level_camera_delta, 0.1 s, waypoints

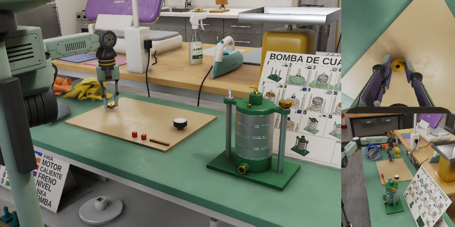R -251 455 1341, 0 100 0, 98 0 18, 27. Base. Camera 495, -1 36 93, 100 4 0

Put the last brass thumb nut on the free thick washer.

R499471499500501500492 B501500500
